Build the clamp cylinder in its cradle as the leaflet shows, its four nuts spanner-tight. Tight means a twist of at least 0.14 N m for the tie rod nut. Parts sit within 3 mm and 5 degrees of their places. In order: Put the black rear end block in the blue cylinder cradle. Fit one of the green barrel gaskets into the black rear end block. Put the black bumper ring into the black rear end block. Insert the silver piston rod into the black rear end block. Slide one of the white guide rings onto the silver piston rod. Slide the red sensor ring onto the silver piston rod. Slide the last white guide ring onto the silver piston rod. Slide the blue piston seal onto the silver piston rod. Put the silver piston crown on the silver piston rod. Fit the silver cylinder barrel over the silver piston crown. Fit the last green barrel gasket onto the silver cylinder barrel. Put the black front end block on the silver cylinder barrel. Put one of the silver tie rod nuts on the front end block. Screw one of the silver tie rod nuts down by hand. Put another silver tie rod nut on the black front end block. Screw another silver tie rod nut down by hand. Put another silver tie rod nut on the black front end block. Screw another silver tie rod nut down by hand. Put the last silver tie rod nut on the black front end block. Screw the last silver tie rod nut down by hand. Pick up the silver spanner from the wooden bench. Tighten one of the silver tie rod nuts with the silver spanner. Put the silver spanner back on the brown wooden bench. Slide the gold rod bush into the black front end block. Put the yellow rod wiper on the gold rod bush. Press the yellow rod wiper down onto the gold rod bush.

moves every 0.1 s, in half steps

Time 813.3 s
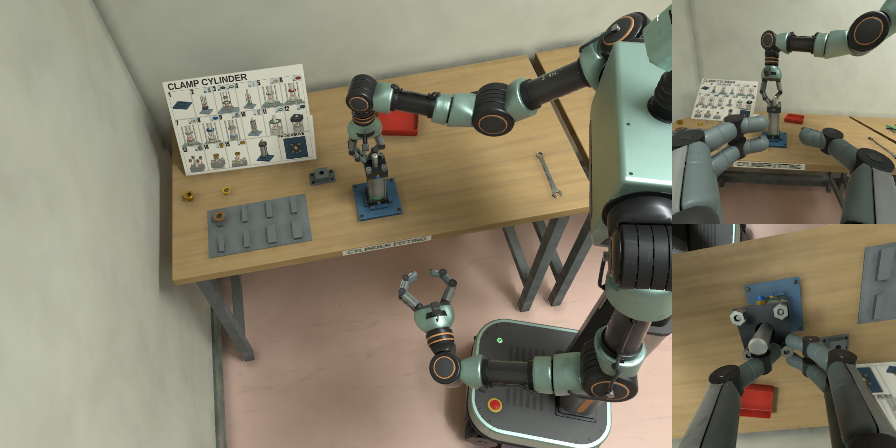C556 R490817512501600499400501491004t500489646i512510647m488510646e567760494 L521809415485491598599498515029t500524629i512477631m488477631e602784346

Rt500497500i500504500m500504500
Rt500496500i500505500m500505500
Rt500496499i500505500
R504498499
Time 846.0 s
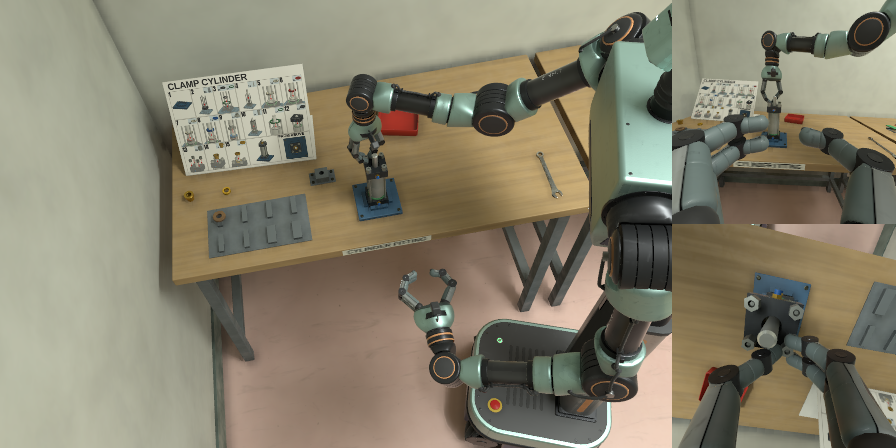C556 R491817512500600499406500466002t500490645i512509647m488509647e568761494 L521809415485491598599498515029t500524629i512477631m488477631e602784346

R504496501500552500500t500506498i500495498m500495498
R503496501500526500500t500502499i500498499m500498499
Rt500499500i500501500m500501500
Rt500498500i500503500m500502500
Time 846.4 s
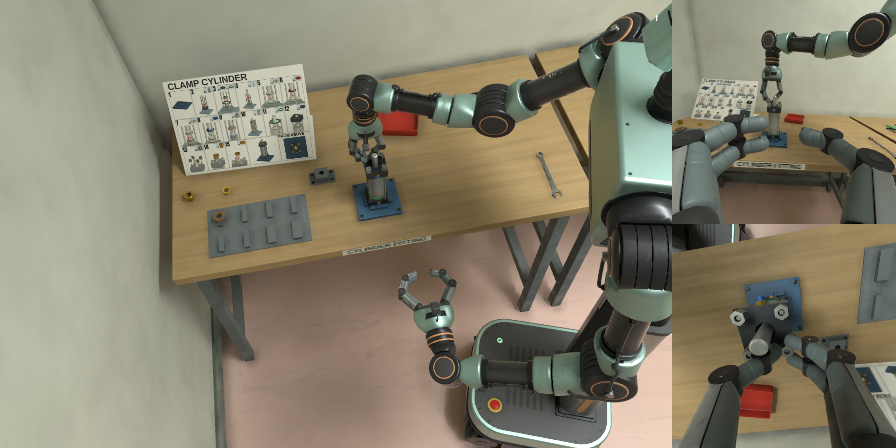C556 R491817512500600499400500490003t500489645i512509647m488510647e568761494 L521809415485491598599498515029t500524629i512477631m488477631e602784346

R503496501500500500500t500497500i500504500m500504500
Rt500496500i500504500m500504500
Ri500504500
hold
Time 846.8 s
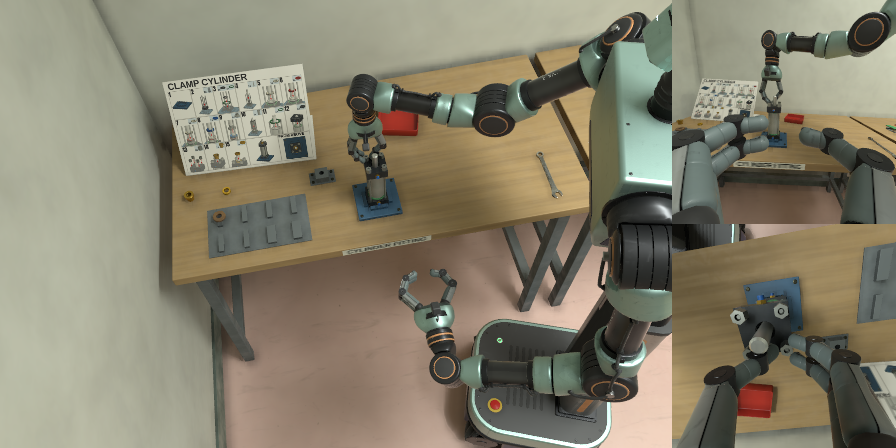C556 R491817512500600499400500490012t500485645i512513647m488514647e567761494 L521809415485491598599498515029t500524629i512477631m488477631e602784346

R504498501500498500500i500502500
R504500499500484500500
R504500499500466500500i500499500
R502498499500436500500i500499500
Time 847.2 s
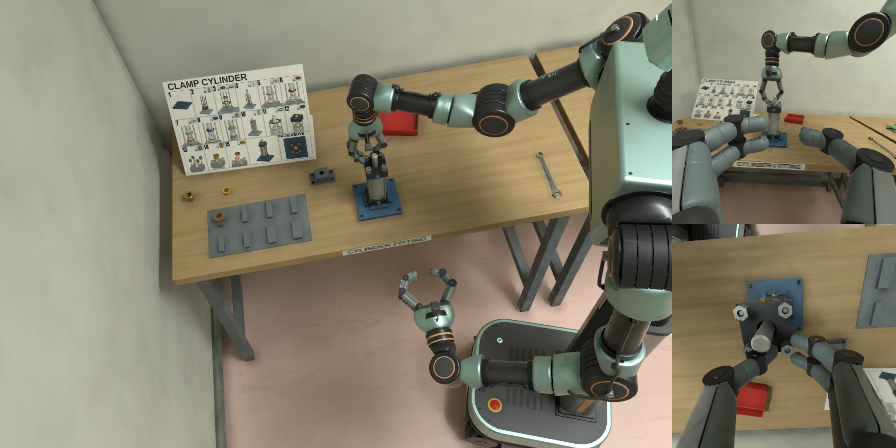C556 R491817512500600499402500479014t500485646i512515647m488515647e568761494 L521809415485491598599498515029t500524629i512477631m488477631e602784346

R501498502500410500500i500500499
R501498502500398500500i500501500
R501498502500398500500i500501500
R503498501500422500500
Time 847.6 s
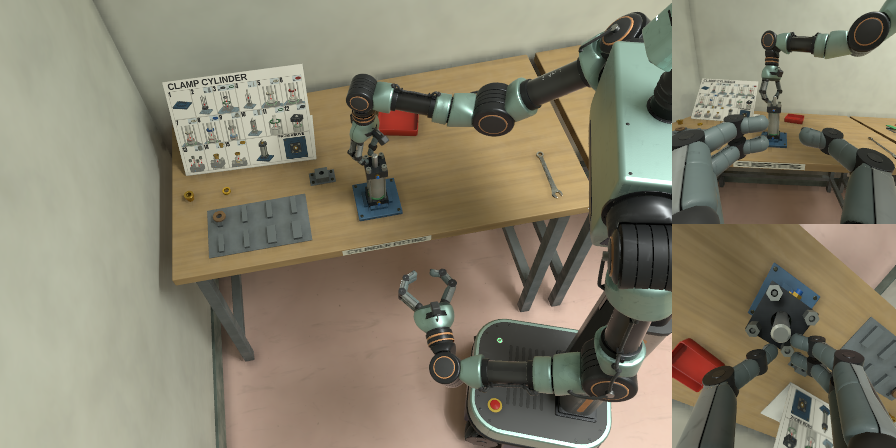C556 R491817513501600500431500427014t500485646i512515647m488515647e567760494 L521809415485491598599498515029t500524629i512477631m488477631e602784346

R502498499500448500500
R502498499500474500500
hold
hold
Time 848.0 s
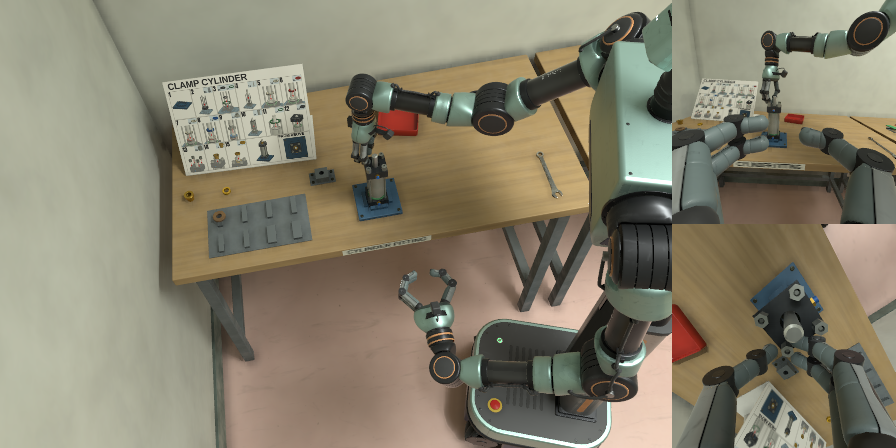C556 R491817514501600500459500409014t500485646i512515647m488515647e567760494 L521809415485491598599498515029t500524629i512477631m488477631e602784346

Rt500504500i500496500m500495500
Rt500505500i500495500m500494500
Rt500505500i500495500
Rt500505500i500494500m500494500
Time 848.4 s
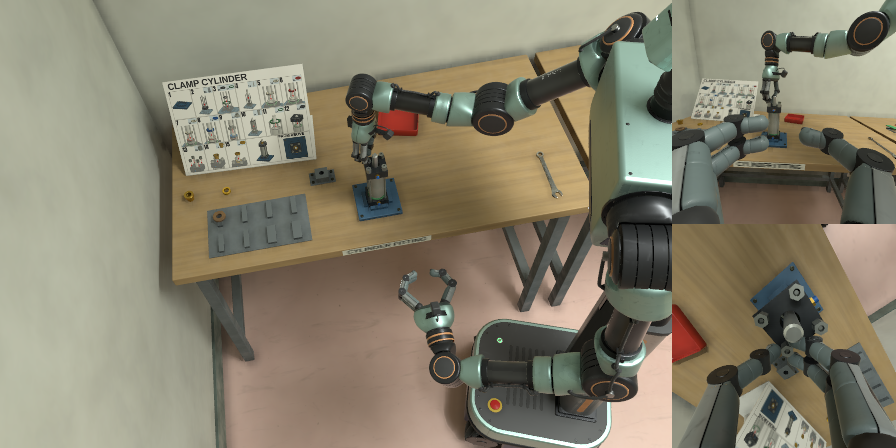C556 R491817514501600500459500409006t500489646i512512647m488511647e567760494 L521809415485491598599498515029t500524629i512477631m488477631e602784346

Rt500501500i500494500m500499500
Ri500493499m500499499
R504498501500504500500t500503498i500497498m500496498
R504498501500516500500t500507497i500496497m500493497
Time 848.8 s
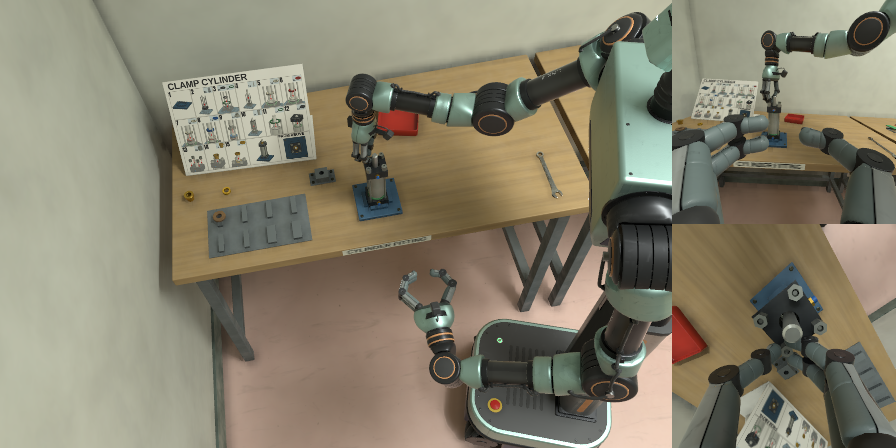C556 R491817513501600500458500409004t500489646i512509648m488510647e567760494 L521809415485491598599498515029t500524629i512477631m488477631e602784346

R504498499500534500500t500508497m500492498
R504498499500564500500i500496498
R506498498500590500500
R504498499500600500500i500495498
